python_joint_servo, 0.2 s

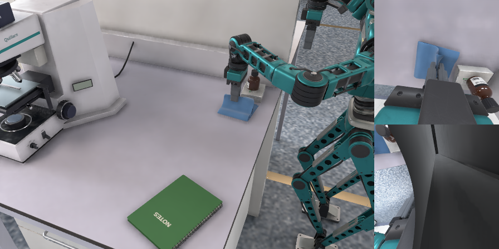R joints 117 5 -79 103 -61 96 -78, 278 55 209, 0 0 -100, 0 -100 0, 94. L joints 88 55 -83 93 89 -95 36, 483 299 52, 0 0 -100, -3 -100 0, 8. Torso joints 170. Camera 241 1327 716, 31 -73 -60, -92 -39 -1
right.servo_j([2.039, 0.093, -1.386, 1.796, -1.063, 1.670, -1.368])
right.gripper.move(0.094)
left.servo_j([1.539, 0.965, -1.457, 1.630, 1.558, -1.654, 0.637])
left.gripper.move(0.008)
torso.move(0.170)

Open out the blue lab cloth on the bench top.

right.servo_j([2.039, 0.092, -1.386, 1.796, -1.063, 1.670, -1.368])
left.servo_j([1.583, 1.018, -1.424, 1.575, 1.579, -1.724, 0.533])
left.gripper.move(0.005)
